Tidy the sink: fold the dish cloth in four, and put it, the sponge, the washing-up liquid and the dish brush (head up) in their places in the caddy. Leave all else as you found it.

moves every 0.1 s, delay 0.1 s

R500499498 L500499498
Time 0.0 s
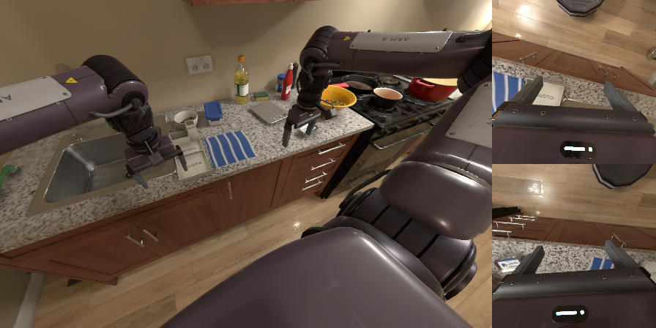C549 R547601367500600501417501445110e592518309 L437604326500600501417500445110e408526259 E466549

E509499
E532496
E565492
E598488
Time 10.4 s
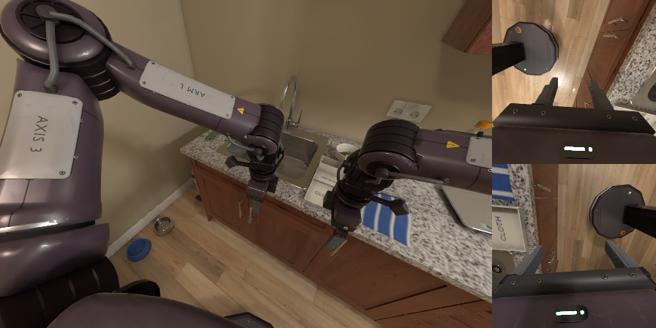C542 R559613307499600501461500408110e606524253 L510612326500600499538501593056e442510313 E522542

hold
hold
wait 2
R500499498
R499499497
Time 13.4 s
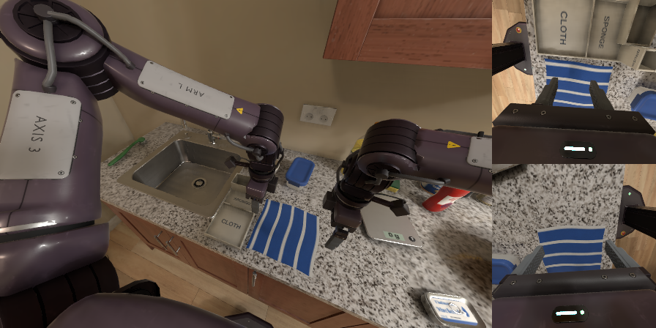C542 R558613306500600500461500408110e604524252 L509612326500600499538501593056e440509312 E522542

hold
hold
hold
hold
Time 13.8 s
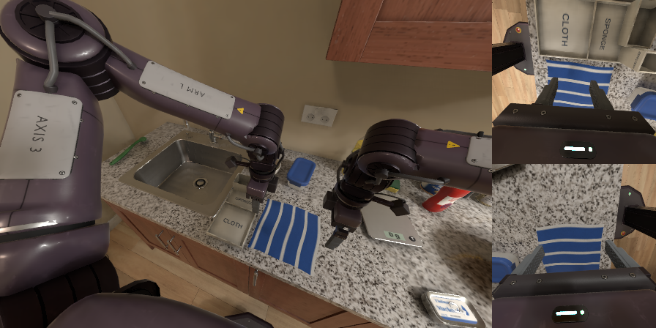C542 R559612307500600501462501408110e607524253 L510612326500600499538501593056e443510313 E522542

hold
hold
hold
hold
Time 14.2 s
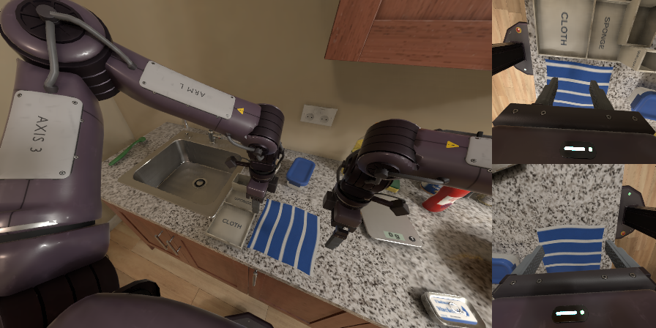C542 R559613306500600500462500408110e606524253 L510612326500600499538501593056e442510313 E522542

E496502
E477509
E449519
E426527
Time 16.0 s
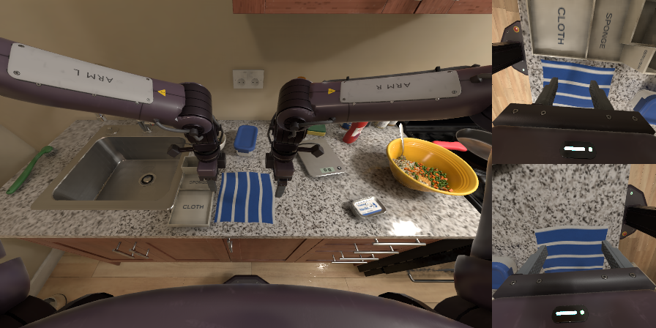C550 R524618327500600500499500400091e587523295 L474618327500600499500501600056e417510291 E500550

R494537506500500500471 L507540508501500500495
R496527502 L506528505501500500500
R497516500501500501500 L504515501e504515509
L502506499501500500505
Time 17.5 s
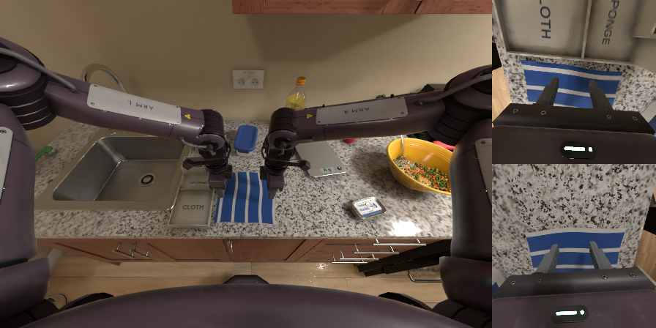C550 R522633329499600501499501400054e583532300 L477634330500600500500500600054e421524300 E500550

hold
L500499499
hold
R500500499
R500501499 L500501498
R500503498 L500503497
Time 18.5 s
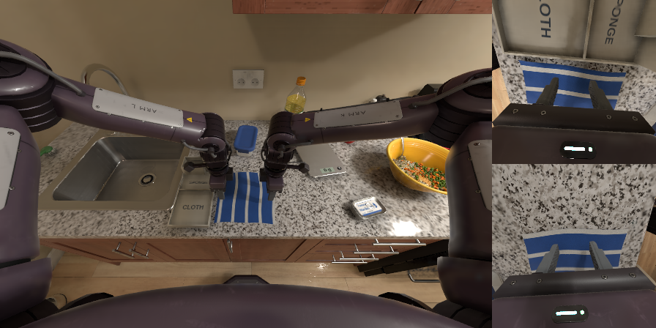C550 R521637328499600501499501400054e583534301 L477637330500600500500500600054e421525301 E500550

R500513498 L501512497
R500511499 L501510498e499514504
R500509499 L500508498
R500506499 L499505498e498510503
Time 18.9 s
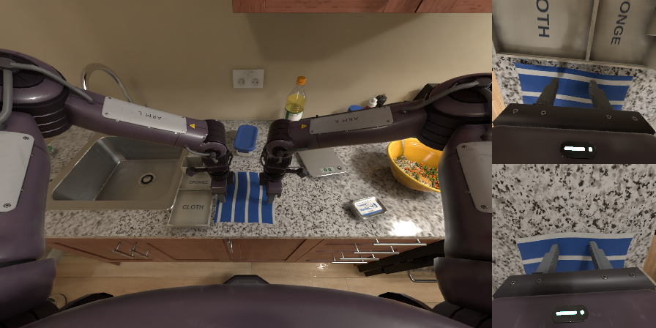C550 R521642328500600501499501400054e581536302 L478641329500600499500501600054e422529302 E500550

R500504499 L499503499
L500501499
hold
hold
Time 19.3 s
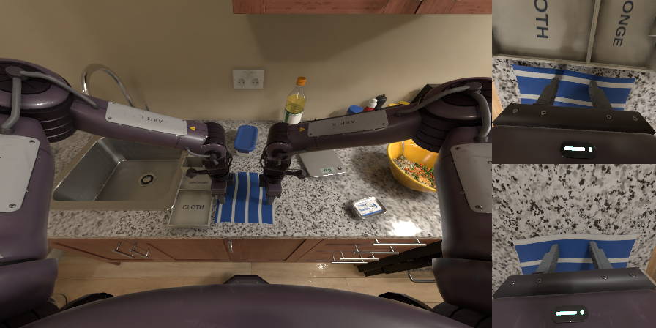C550 R521644328499600501499501400054e581537302 L477643329500600500500500600054e421532303 E500550

hold
R500501499 L500501498
R500502499 L499503499
R500503499 L499503499
R500502499 L500502499
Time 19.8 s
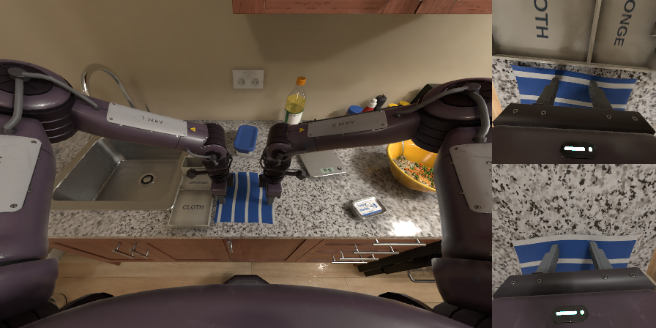C550 R521645328499600501499501400054e581538302 L477644329500600500500500600054e421532303 E500550

R500502499
L500501499
hold
hold
R500502499500500500495 L500501499500500500495
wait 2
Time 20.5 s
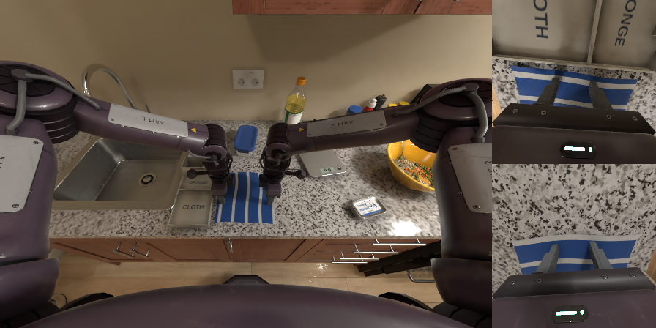C550 R521645328500600501499501400054e581538303 L477645329500600500500500600054e421533304 E500550

hold
L500500499500500500497
L500500499500500500490
hold
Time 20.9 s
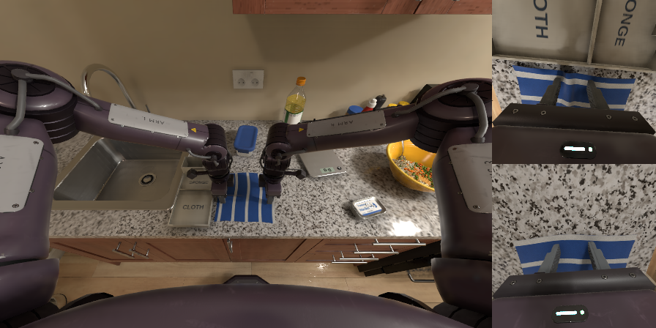C550 R521645328500600501499501400050e581538303 L477645329500600500500500600040e421533304 E500550

L499501499500500500509
hold
hold
hold
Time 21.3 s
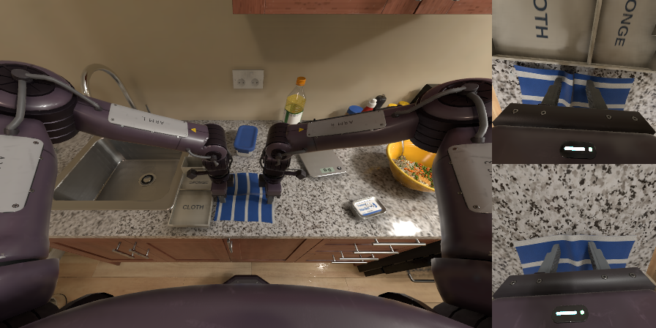C550 R521645329500600501499501400050e581538303 L477645329500600500500500600048e421533304 E500550

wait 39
R500502499500500500495 L500501499500500500496
hold
hold
R500502499501499500497
hold
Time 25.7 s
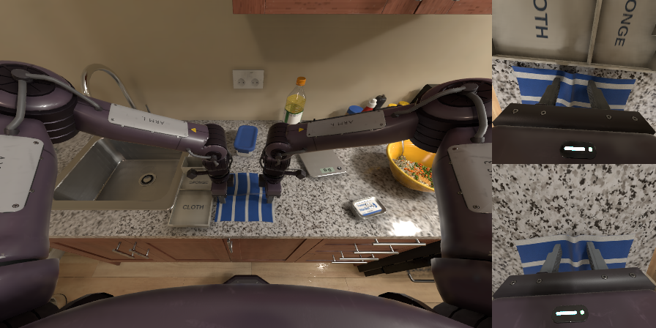C550 R521645329500600501499501400045e581538303 L477645329500600500500500600045e421533304 E500550

R500502499500500500500 L500500499500500500497
hold
hold
R500502499500500500497 L500501499500500500497
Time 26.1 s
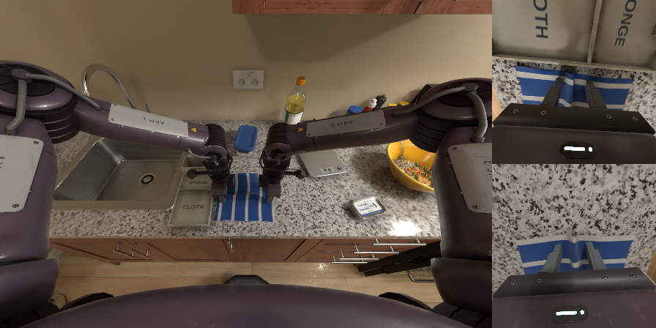C550 R521645329500600501499501400042e580538303 L477644329500600500500500600042e421533304 E500550

hold
hold
R500502498500500500495 L500501499500500499495
hold
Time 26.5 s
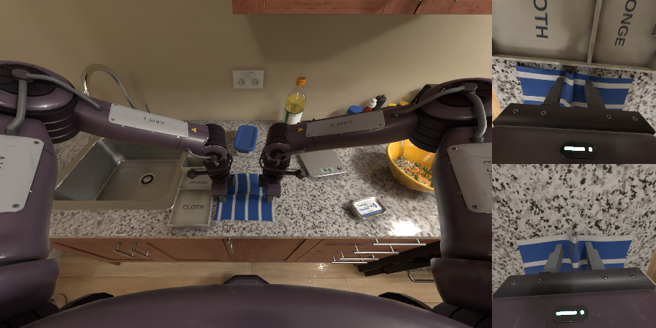C550 R521645329500600501499501400039e580538303 L477645329500600500500500600039e421533304 E500550

L499500499500500500500
hold
hold
R501502499500500500495 L500501499500500500495
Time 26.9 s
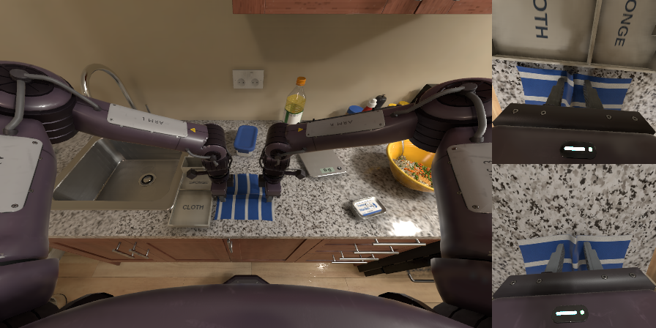C550 R521645328500600501499501400034e580538303 L477644329500600500500500600034e421533304 E500550

hold
hold
hold
R501502499500500500495 L500501499500500500495
hold
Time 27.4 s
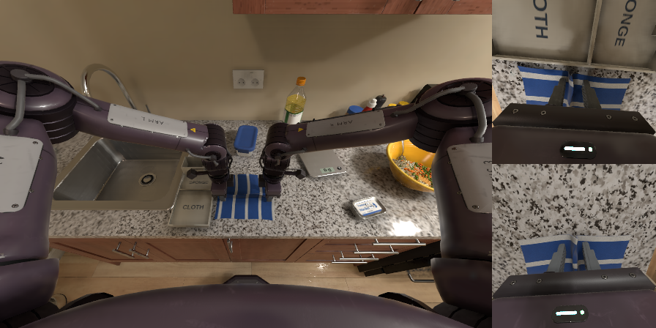C550 R521645329500600501499501400029e580538303 L477645329500600500500500600029e421533304 E500550

R500502498500500500497
hold
hold
R500502499500500500497 L500500499500500500495
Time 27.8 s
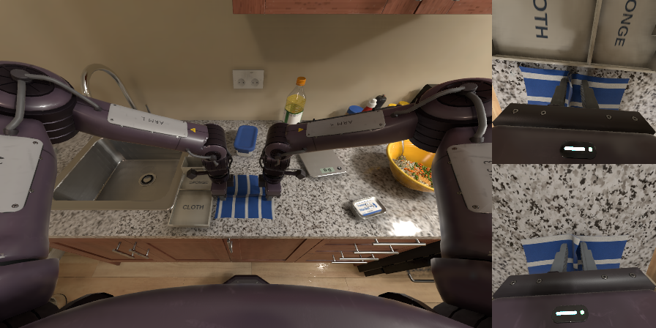C550 R521645329500600501499501400022e580538303 L477645329500600500500500600024e421533304 E500550

hold
hold
hold
R501502499500500500495 L500501499500500500495
hold
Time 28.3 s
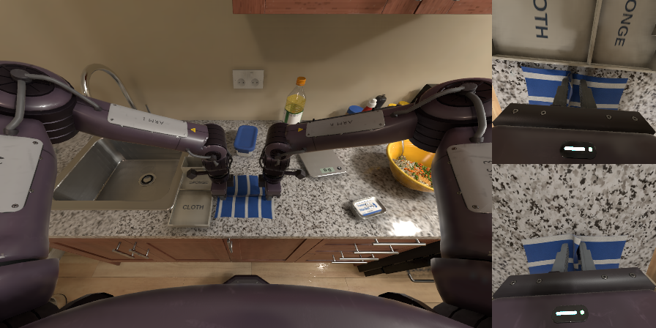C550 R521645329500600501499501400019e580538303 L477644329500600500500500600019e421533304 E500550

R501502498500500500496 L500500499500500500495
hold
R501502499500500500497
hold
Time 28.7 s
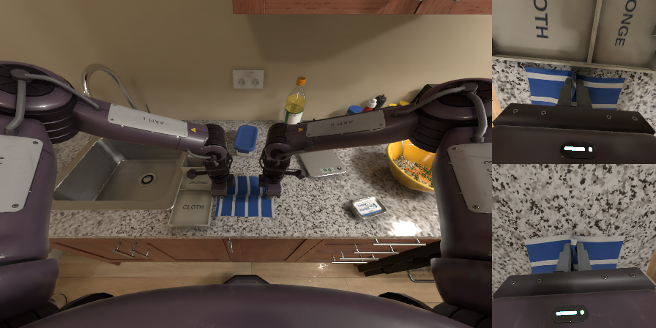C550 R521645328500600501499501400010e580538303 L477645329500600500500500600009e421533304 E500550

L500501499500500500497
hold
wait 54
R501501498 L500499500
R501499498 L500497500
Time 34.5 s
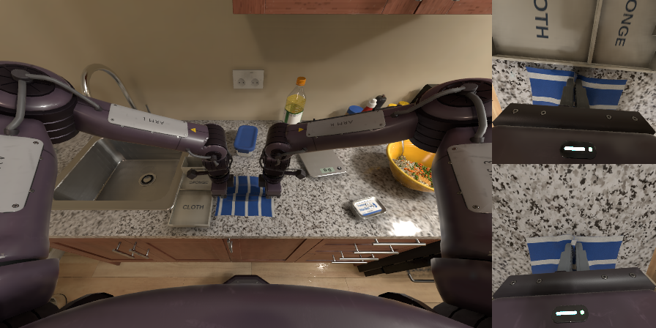C550 R521645329500600501499501400006e580538303 L477645329500600500500500600003e421533304 E500550

R501495498 L500493500500500500495
R501490498 L500488498
R500485498 L500484497
R501482498 L500482497
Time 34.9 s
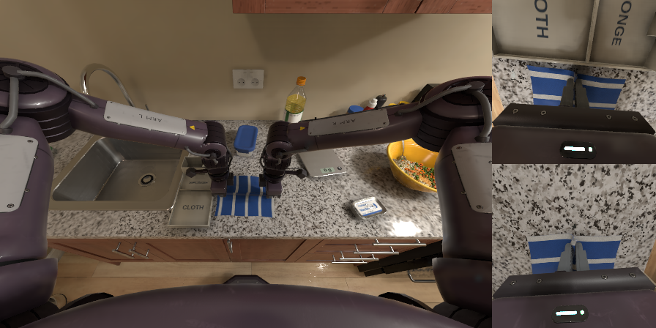C550 R521642328500600501499501400006e581537302 L477642329500600499500501600002e420531302 E500550

R502483496 L502482496
R503484495 L504484494
R505485492e506490494 L505485492
R506485490 L506485490e502491497
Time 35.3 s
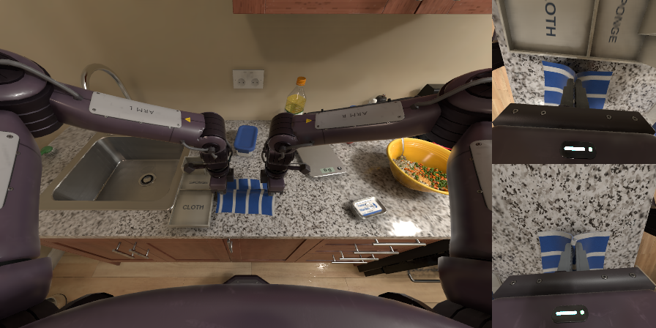C550 R522635327500600501499501400006e584533300 L478634327500600500500500600002e419527301 E500550

R507486489 L506486489
R507487488 L507487488
R508488487 L507487488
R508487487 L508487487
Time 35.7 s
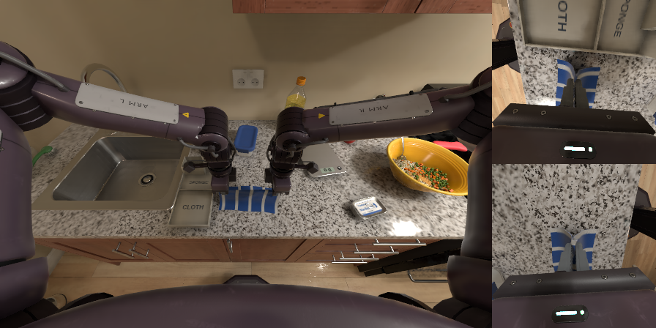C550 R525629323500600501499501400006e588529297 L481628323500600500500500600002e419524300 E500550

R508487488 L508487487
R507487489 L507487487
R507487488 L507487487
R507487488 L507488487
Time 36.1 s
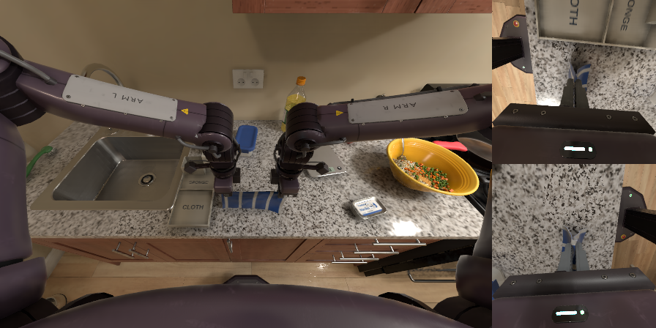C550 R528624318500600501500501400006e593526293 L484622318500600500500500600002e420521299 E500550

R505489489 L506489490
R504492491 L504492492
R503495493 L503495495e503495498
R502496496 L502497497
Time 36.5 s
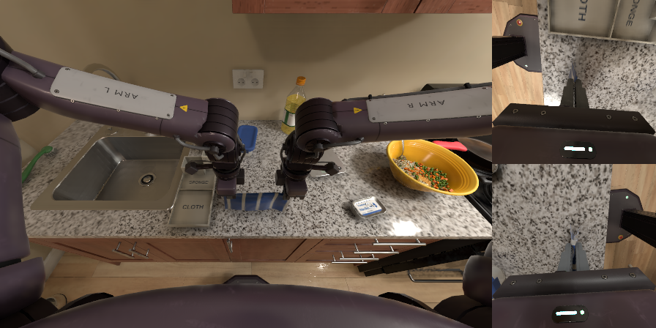C550 R531619314500600501499501400006e596525290 L487618314500600500500500600002e420519298 E500550

L501498498
hold
hold
R499499498
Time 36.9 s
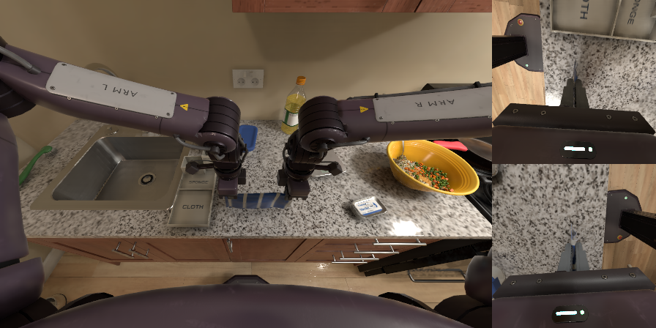C550 R532618313500600501499501400006e597524289 L488617313500600500500500600002e421517297 E500550

hold
hold
hold
hold
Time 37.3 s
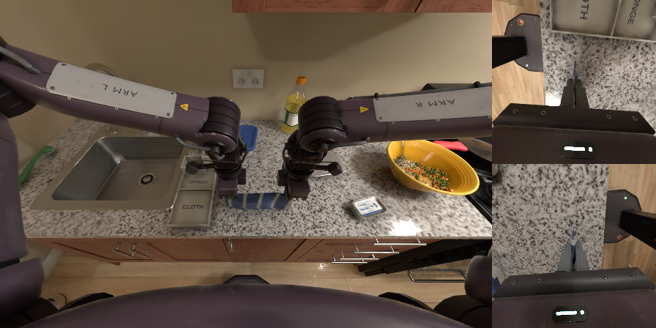C550 R532618313500600501499501400006e597524289 L488617313500600500500500600002e421517297 E500550

hold
hold
hold
hold
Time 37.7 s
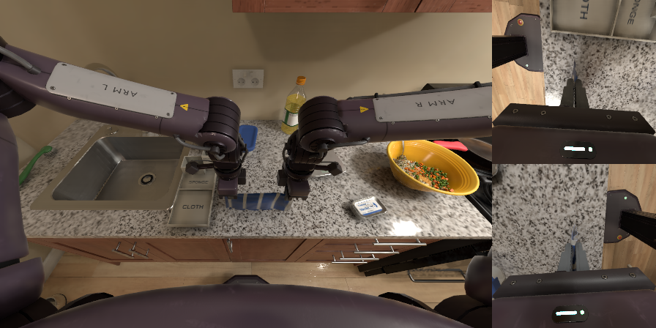C550 R532618313500600501499501400006e597524289 L488617313500600500500500600002e421517297 E500550

hold
hold
R500501499 L499500499
R500502500 L499502499
R500504501 L500505501499500500500
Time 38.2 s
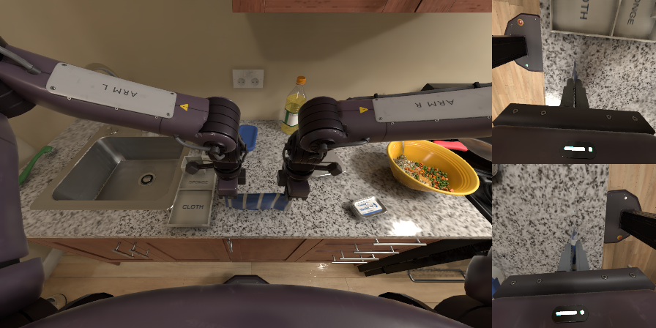C550 R532618313500600501499501400006e597524289 L488617313500600500500500600002e421517298 E500550

R500507501499500500500 L500507502
R500509503498500500500 L499510504498500500500
R499510505497500500500e494503506 L499512505497500500500
R499510507497500500500 L500510507497500499500
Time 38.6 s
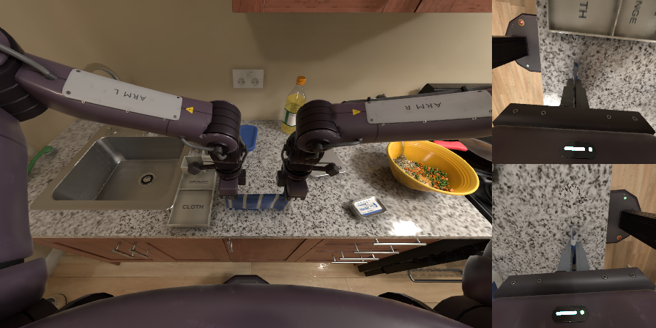C550 R532622314500600499500499400006e596526290 L488621315500600497500503600002e422519299 E500550

R500508509497500500500 L499508508497500499500
R499507510496500500500 L499507509496500500500
R499506511495500500500 L499505510495500500500
R500505511495500500500 L499505511495500500500
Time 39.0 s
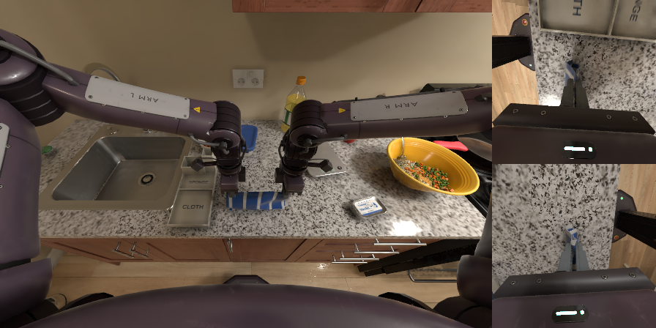C550 R532625319500600492499492400006e594527293 L488625319500600491501509600002e424522301 E500550

R500504511495500500500 L499506511495500500500
R500505511496500500500 L500506510495500500500
R500506511496500500500 L500506510495500500500
R500507510495500500500 L500506510496500500500
